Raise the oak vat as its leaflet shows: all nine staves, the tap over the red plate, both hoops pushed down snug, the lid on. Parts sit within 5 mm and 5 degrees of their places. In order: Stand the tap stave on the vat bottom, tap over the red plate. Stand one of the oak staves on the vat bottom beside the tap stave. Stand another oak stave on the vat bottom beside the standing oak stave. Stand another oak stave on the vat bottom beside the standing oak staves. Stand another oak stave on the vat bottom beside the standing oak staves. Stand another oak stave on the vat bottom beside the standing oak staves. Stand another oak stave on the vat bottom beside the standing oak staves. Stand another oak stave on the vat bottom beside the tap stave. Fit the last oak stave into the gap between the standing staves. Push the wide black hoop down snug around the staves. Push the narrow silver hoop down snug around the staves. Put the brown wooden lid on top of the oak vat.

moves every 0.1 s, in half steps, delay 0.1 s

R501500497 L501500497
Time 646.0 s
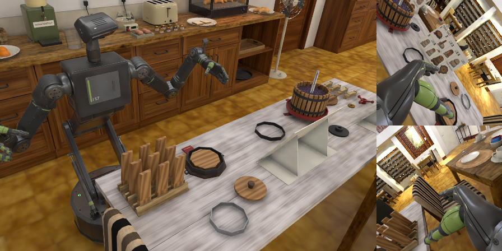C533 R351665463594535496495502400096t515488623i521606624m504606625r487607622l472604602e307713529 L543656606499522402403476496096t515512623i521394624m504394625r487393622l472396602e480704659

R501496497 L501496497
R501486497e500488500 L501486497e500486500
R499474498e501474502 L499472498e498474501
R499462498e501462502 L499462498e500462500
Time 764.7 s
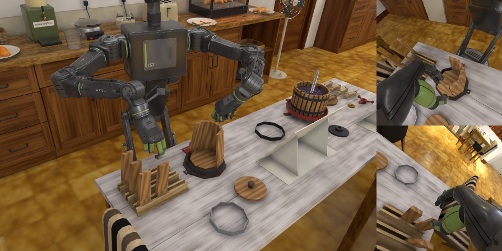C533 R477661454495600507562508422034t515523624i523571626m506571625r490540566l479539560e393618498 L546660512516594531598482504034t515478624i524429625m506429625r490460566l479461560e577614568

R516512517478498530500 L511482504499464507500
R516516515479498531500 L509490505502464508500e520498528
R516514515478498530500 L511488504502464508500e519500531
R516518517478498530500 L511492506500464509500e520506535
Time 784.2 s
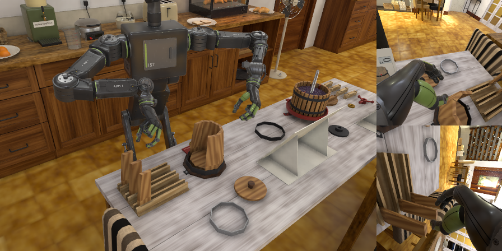C533 R462672481455570445584513447034t515522625i523571625m506571625r490540566l479539560e390624499 L561659519436571470448489584035t515478624i524428625m506429625r490460566l479461560e595614629

R452506482499536498500
R459506483499532498500
R465502485499526498500
R473500488499518498500
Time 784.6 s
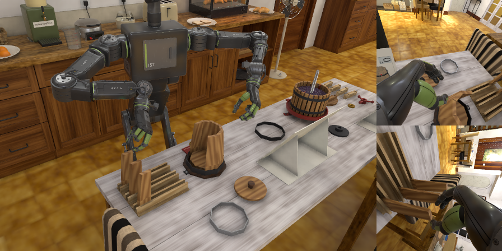C533 R452674477443571459567511427034t515522625i523571625m506571625r490540566l479539560e388625500 L561659519436571470448489584035t515478624i524428625m506429625r490460566l479461560e595614629

R481500491500512500500
R490500498500506500500
hold
hold
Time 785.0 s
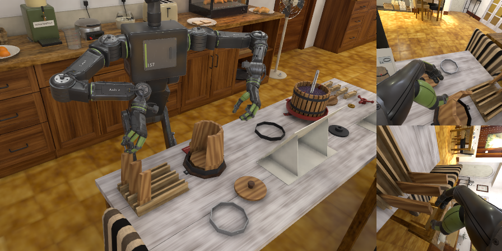C533 R448674475439571465560511420034t515522625i523571625m506571625r490540566l479539560e387625501 L561659519436571470448489584035t515478624i524428625m506429625r490460566l479461560e595614629

R498498501
R498500501
R498512501
R497526503
R497534503
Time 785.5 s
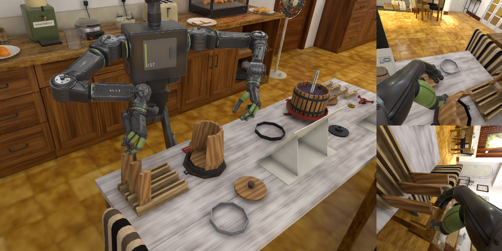C533 R448676475440571464560511421034t515522625i523571625m506571625r490540566l479539560e387626501 L561659519436571470448489584035t515478624i524428625m506429625r490460566l479461560e595614629

R496536502502498499500
R496532502
R496524502e503504501
hold
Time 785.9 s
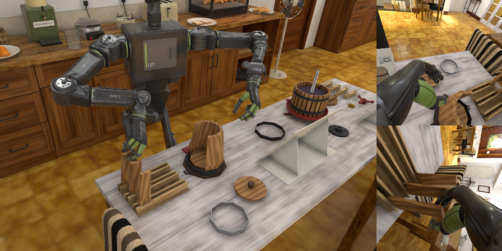C533 R447684476440572465560512421034t515522625i523571625m506571625r490540566l479539560e387629502 L561659519436571470448489584035t515478624i524428625m506429625r490460566l479461560e595614629

hold
hold
hold
Rt501508500i498497501m498496501
R498500501t500509500i499493499m498493498
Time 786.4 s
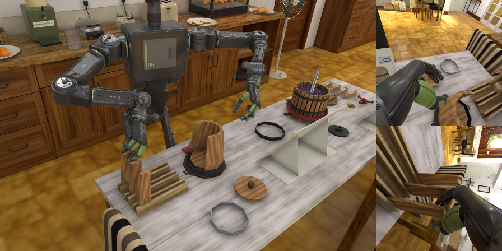C533 R447684476440572464560511421034t515522625i523571625m506571625r490540566l479539560e387629502 L561659519436571470448489584035t515478624i524428625m506429625r490460566l479461560e595614629

Rt500509500i499493498m498493497
Rt501509499i500493498m500493497
Rt501510499i500493498m500493497
Rt501510499i500493498m500493497
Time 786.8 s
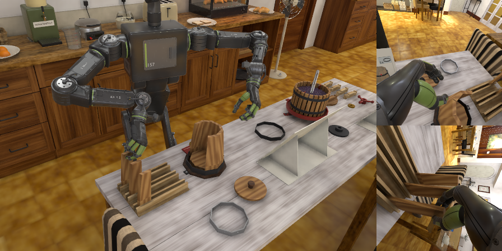C533 R448685476440572464560511421013t516534624i522562624m504561622r490540566l479539560e387629502 L561659519436571470448489584035t515478624i524428625m506429625r490460566l479461560e595614629

Rt501510498i499493497m500493496
Rt501513497
Rt500514496i499494498
hold
Rt499515495
hold
R498496501
R498494501
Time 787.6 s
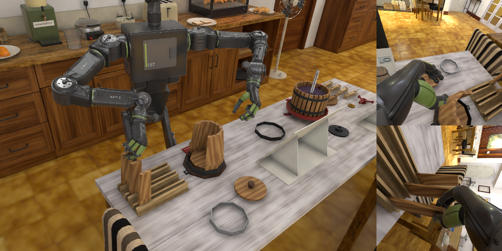C533 R448685476440572465560512421008t515537625i522560623m504560621r490540566l479539560e387629502 L561659519436571470448489584035t515478624i524428625m506429625r490460566l479461560e595614629

R500490500497502499500
R499484498
R497478499
R496466502
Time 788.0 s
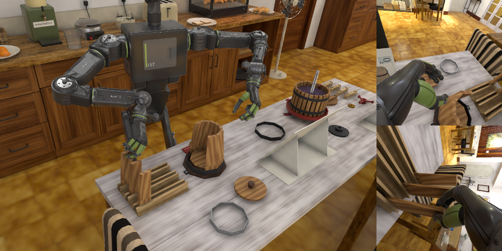C533 R448683475440572465560511421008t515537625i522560623m504560621r490540566l479539560e388629502 L561659519436571470448489584035t515478624i524428625m506429625r490460566l479461560e595614629

R497456503
R499458503
R500468500
R498482501
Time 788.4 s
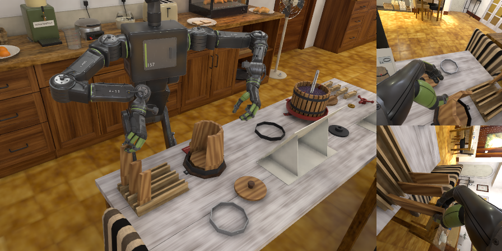C533 R447675475440572464560510421008t515537625i522560623m504559620r490540566l479539560e387626501 L561659519436571470448489585035t515478624i524428625m506429625r490460566l479461560e595614629

R498492501
hold
hold
R506496504500492500500
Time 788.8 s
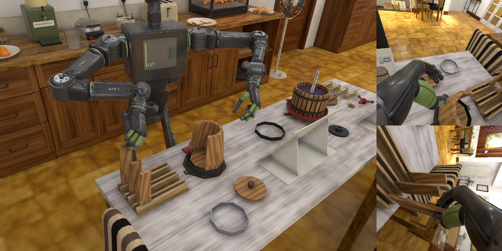C533 R447673475440572464560511420008t515536625i522560623m504559620r490540566l479539560e386625501 L561659519436571470448489584035t515478624i524428625m506429625r490460566l479461560e595614629

R515492509500486500500
R524488513500476500500
R532486516500468500500
R535484519498464501500e501484497
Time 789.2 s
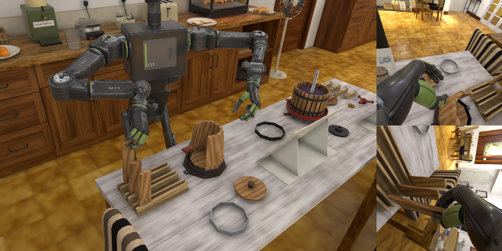C533 R451672476444572459568511427008t515536625i522560623m504559620r490540566l479539560e387624501 L561659519436571470448489584035t515478624i524428625m506429625r490460566l479461560e595614629

R537482518498462501500
R535482519500462500500
R533484520500462500500
R534488522500462500500
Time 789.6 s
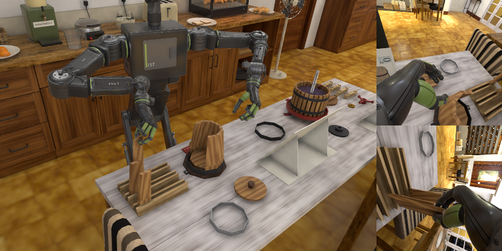C533 R460669480457571444585511448008t515536625i522560623m504559620r490540566l479539560e386622501 L561659519436571470448489584035t515478624i524428625m506429625r490460566l479461560e595614629

R536490521500462500500
R539492522500462500500
R540494521500462500500
R539498522500462500500
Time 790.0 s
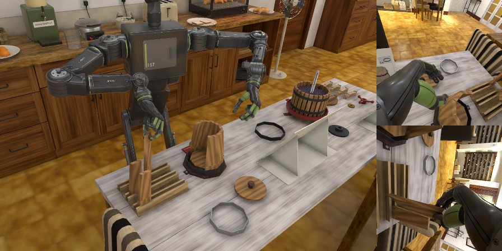C533 R468667484474570434596512474008t515536625i522560623m504559620r490540566l479539560e385620501 L561659519436571470448489584035t515478624i524428625m506429625r490460566l479461560e595614629

R536498521500462500500
R536498521500462500500e497490499
R538500520500462500500e503484497
R540502519500462500500e503492497
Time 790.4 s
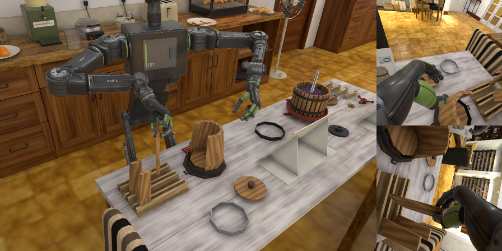C533 R478667488493570429599512502008t515537625i522560623m504559620r490540566l479539560e385619501 L561659519436571470448489584035t515478624i524428625m506429625r490460566l479461560e595614629

R539500517500462500500e503492497
R537500518502462499500
R538500520500460500500
R535498519500460500500
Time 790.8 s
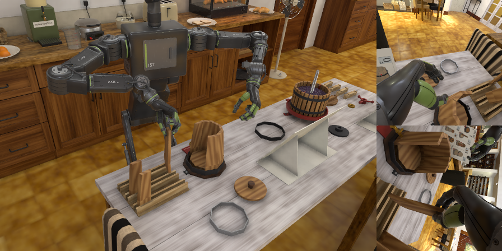C533 R487668491513570430595513530008t515537625i522560623m504559620r490540566l479539560e386617500 L561659519436571470448489584035t515478624i524428625m506429625r490460566l479461560e595614629

R534500517500462500500
R536502516500462500500
R536504516500462500500
R536506516500462500500
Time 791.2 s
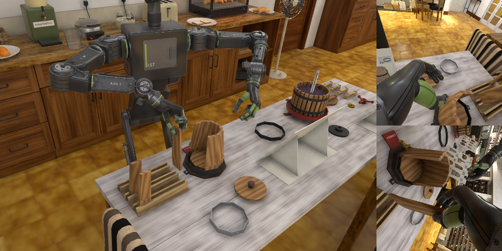C533 R496668495532570436582513556008t515537625i522560623m504559620r490540566l479539560e390613498 L561659519436571470448489584035t515478624i524428625m506429625r490460566l479461560e595614629

R537508514501462502500
R537508514501462502500
R536508512500464500500
R536508512500464500500e536510492
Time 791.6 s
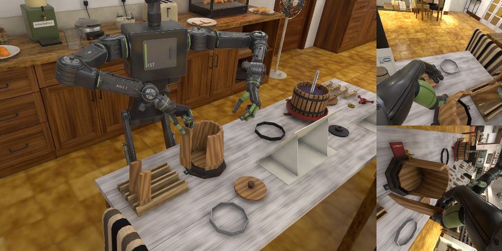C533 R505670499547571448563514576008t515537625i522560623m504559620r490540566l479539560e399605496 L561659519436571470448489584035t515478624i524428625m506429625r490460566l479461560e595614629

R535508515500466500500e532548492
R531510521500472500500e528550494
R531508521499478498500e533536496
R529512520e536520497
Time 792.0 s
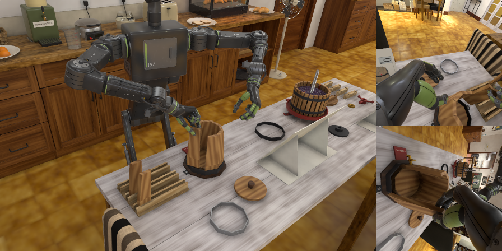C533 R514672502558571460544514589008t515537625i522560623m504559620r490540566l479539560e406610495 L561659519436571470448489584035t515478624i524428625m506429625r490460566l479461560e595614629

R526508514500496500500
R513506509
hold
R496498502
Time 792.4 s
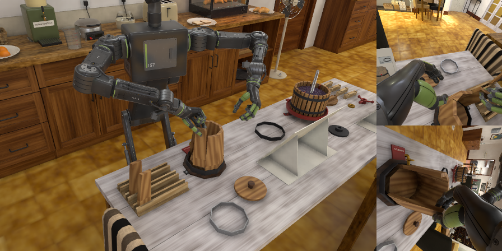C533 R520675505560571464538514591008t515536625i522560623m504559620r490540566l479539560e413612494 L561659519436571470448489584035t515478624i524428625m506429625r490460566l479461560e595614629

hold
hold
R500500504498502501500
R503502507495504504500
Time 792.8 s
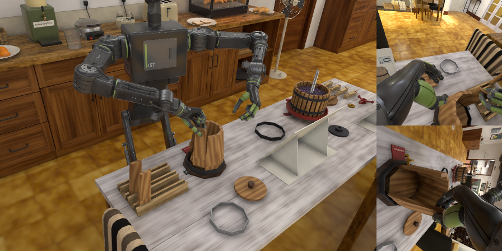C533 R520675505560571464539514591008t515536625i522560623m504559620r490540566l479539560e413612494 L561659519436571470448489585035t515478624i524428625m506429625r490460566l479461560e595614629

R505504506495506504500
R505504506495506502500
R500506504
R497508503
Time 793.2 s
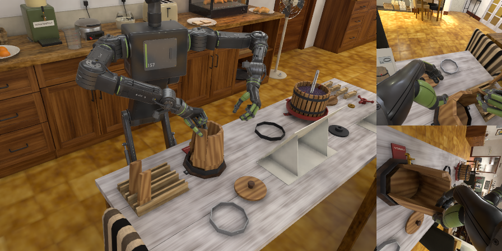C533 R521677506557571459542518589008t515536625i522560623m504559620r490540566l479539560e417608494 L561659519436571470448489584035t515478624i524428625m506429625r490460566l479461560e595614629

R496508502
R498508501
R498510501498500501500
R498510501
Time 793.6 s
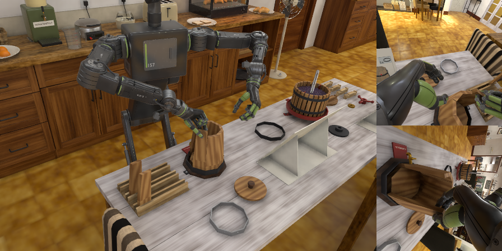C533 R521679506557571459542518589008t515536625i522560623m504559620r490540566l479539560e418608494 L561659519436571470448489584035t515478624i524428625m506429625r490460566l479461560e595614629

R499508503
R499508503
R499508503
R499508503500500500500
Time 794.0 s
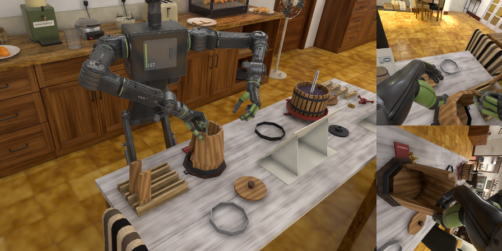C533 R522681506556571458542519589008t515537625i522560623m504559620r490540566l479539560e419609494 L561659519436571470448489584035t515478624i524428625m506429625r490460566l479461560e595614629

R500510504
R500510504e509500500
R497508503
hold
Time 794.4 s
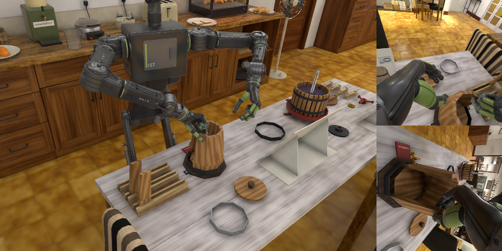C533 R522684506556572458542519589008t515536625i522560623m504559620r490540566l479539560e420610494 L561659519436571470448489584035t515478624i524428625m506429625r490460566l479461560e595614629

R496500502
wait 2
Rt500507498i500497499m500497499
Rt499500500i500499500m500499500
Rt500498500i500502500m500502500
Rt500496499i500504500m500504500
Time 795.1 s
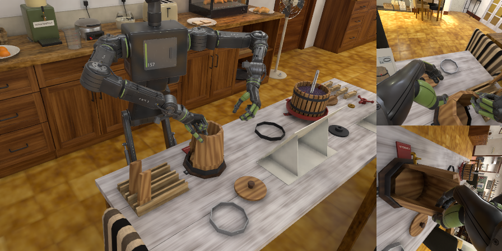C533 R522684506556572458542519589010t515535625i522560623m504559621r490540566l479539560e420610494 L561659519436571470448489584035t515478624i524428625m506429625r490460566l479461560e595614629

Rt500486499i500512501m500512502
Ri501512502m501513503
Rt500492500i501507502m502507504
Ri501500501m502500502
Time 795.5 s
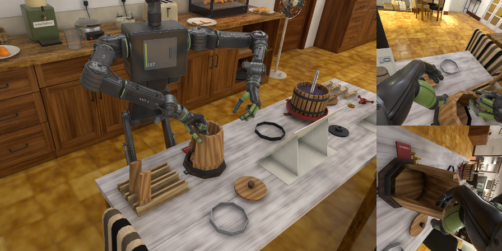C533 R522684506556571458542519589035t515522625i522572625m504572623r490540566l479539560e420610494 L561659519436571470448489584035t515478624i524428625m506429625r490460566l479461560e595614629

R498494501i501498500
R496478502m501499501
R494460501500502500500
R487450495500510500500
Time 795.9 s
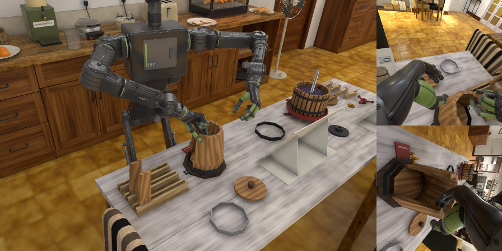C533 R522682506556571458542519589034t515522625i523571625m506571625r490540566l479539560e420609494 L561659519436571470448489584035t515478624i524428625m506429625r490460566l479461560e595614629

R478450490500520500500
R471464485499528498500e470472503
R468480482501534497500e455516498
R464488479501538497500
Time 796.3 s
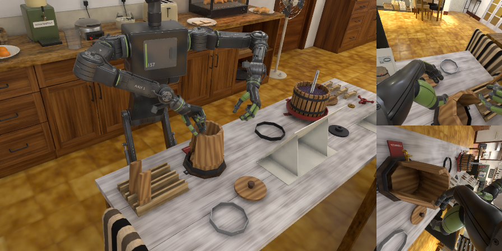C533 R517673503549571450555519581034t515522625i524571625m506571626r490540566l479539560e415601495 L561659519436571470448489584035t515478624i524428625m506429625r490460566l479461560e595614629

R465484476501540497500
R463488477501540497500
R463488477501538497500
R463490477501538497500
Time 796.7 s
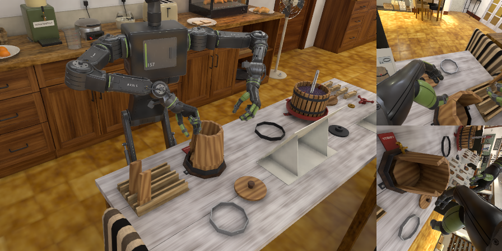C533 R509671498534571438577517562034t515522625i524571625m506571626r490540566l479539560e406609495 L561659519436571470448489585035t515478624i524428625m506429625r490460566l479461560e595614629

R463492477501538497500
R462494475501538497500
R462496475501538497500
R462496475502538499500
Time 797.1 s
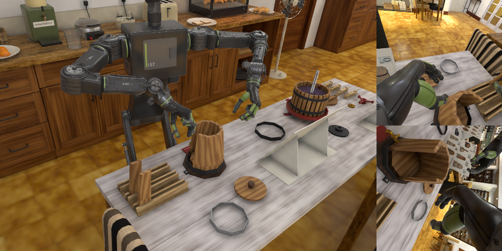C533 R501669492517571432591515538034t515522625i524571625m506571626r490540566l479539560e400615496 L561659519436571470448489584035t515478624i524428625m506429625r490460566l479461560e595614629

R463498477502538499500
R463498477501538497500e496506502
R462498475501538497500
R461496472502538499500
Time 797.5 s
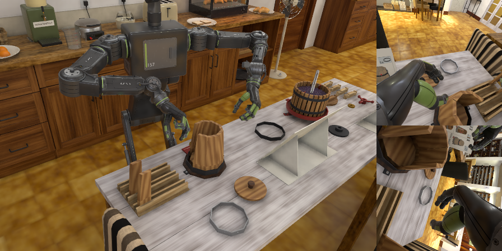C533 R493669486498572431599513511034t515522625i524571625m506571626r490540566l479539560e398617496 L561659519436571470448489584035t515478624i524428625m506429625r490460566l479461560e595614629

R461496472502538499500
R462496474501538497500
R462496474501538497500
R462496474502538499500
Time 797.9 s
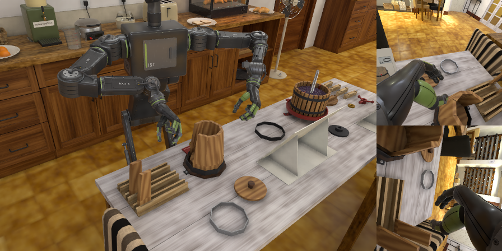C533 R484669480480573435598511483034t515522625i524571625m506571626r490540566l479539560e397619497 L561659519436571470448489584035t515478624i524428625m506429625r490460566l479461560e595614629

R461498472502538499500
R461500472502538499500e502500499
R460500470501538497500e502494499
R457502469503538497500e498498501
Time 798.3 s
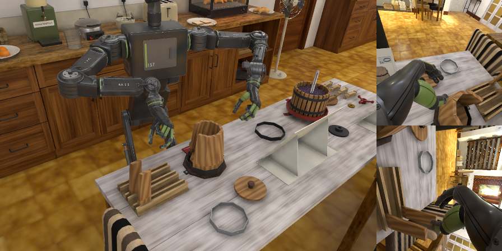C533 R475669474464575444589511457034t515522625i524571625m506571626r490540566l479539560e396619497 L561659519436571470448489584035t515478624i524428625m506429625r490460566l479461560e595614629

R454504466504538498500
R451510465504538498500
R450512463504536498500
R456512467502532499500
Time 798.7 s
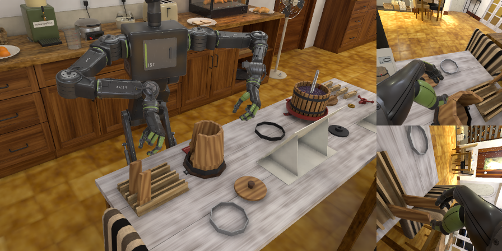C533 R465671467451577459574511433034t515522625i524571625m506571626r490540566l479539560e395620497 L561659519436571470448489584035t515478624i524428625m506429625r490460566l479461560e595614629

R465510472502526499500
R476508480501518497500
R482504489501512497500
R489500496500506500500
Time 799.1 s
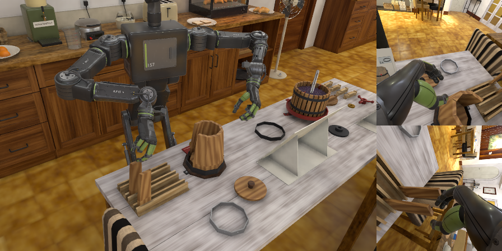C533 R459674462446578469561511422034t515522625i524571625m506571626r490540566l479539560e394621498 L561659519436571470448489584035t515478624i524428625m506429625r490460566l479461560e595614629

hold
hold
hold
hold
R497512499
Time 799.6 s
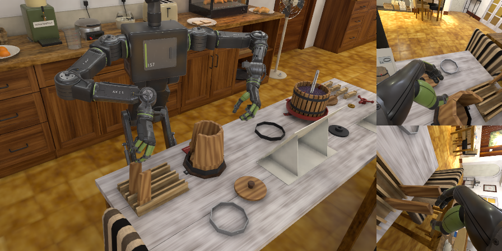C533 R458674462445578470560512421034t515522625i524571625m506571626r490540566l479539560e393621498 L561659519436571470448489584035t515478624i524428625m506429625r490460566l479461560e595614629

R497528499
R496538500
R498538501
R499534503499500498500
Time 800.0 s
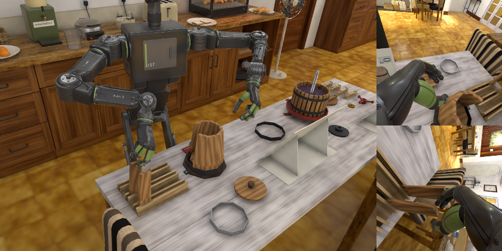C533 R458680461445578470560512421034t515522625i524571625m506571626r490540566l479539560e394624498 L561659519436571470448489584035t515478624i524428625m506429625r490460566l479461560e595614629

R499526503e504508500
R499514503
hold
hold
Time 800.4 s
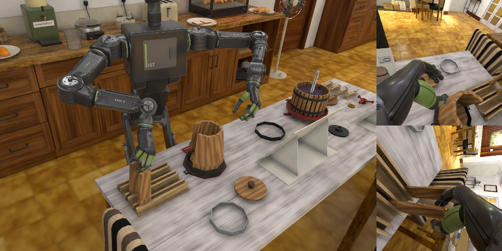C533 R458685462446578470560511421034t515522625i524571625m506571626r490540566l479539560e394626499 L561659519436571470448489584035t515478624i524428625m506429625r490460566l479461560e595614629

R496498502
Rt501508500i498497501m498495500
Rt500509500i499494499m498493498
Rt500509500i499493499m498493498
Rt501510499i500493498m499493497
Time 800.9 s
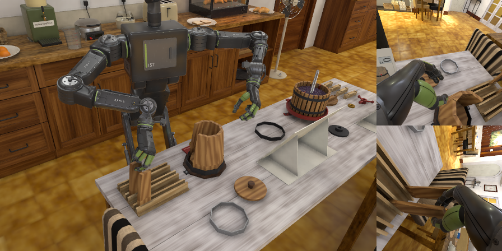C533 R458685462446578470560511421022t515529625i522566625m504565624r490540566l479539560e394626499 L561659519436571470448489584035t515478624i524428625m506429625r490460566l479461560e595614629

Rt501510499i499493498m500493497
Rt502510499i499493498m500493497
Rt501511498i499493498m501493497
Rt501514496i500493497
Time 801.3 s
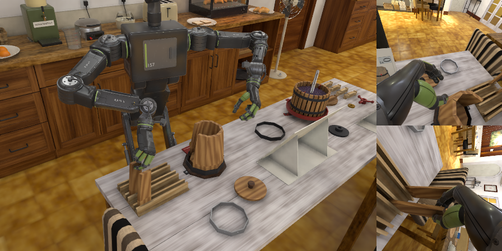C533 R458685462446578470560511421009t516536625i521560623m504560622r490540566l479539560e394626499 L561659519436571470448489584035t515478624i524428625m506429625r490460566l479461560e595614629

Rt500514496m501494497
Rt500515496
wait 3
R498494501
R496490502
